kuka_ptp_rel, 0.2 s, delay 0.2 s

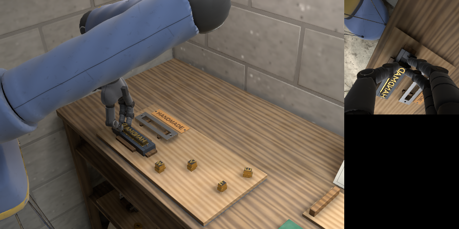R joints 111 14 -106 132 -69 4 165, 502 57 66, 7 2 -100, 74 66 7, 16, tips 0 -17 175, 15 24 178, -15 18 179. Torso joints 580. Camera 226 -997 829, 33 75 -57, 90 -44 -6

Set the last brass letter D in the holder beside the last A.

PTP_REL {A1 -0.02, A2 -0.01, A3 -0.01, A4 -0.06, A5 0.00, A6 0.00, A7 -0.05}
GRIP(1.0)
SET_thumb({thumb_x 0.0, thumb_y -5.2, thumb_z 3.7})
SET_middle({middle_x 0.0, middle_y 2.2, middle_z 0.9})
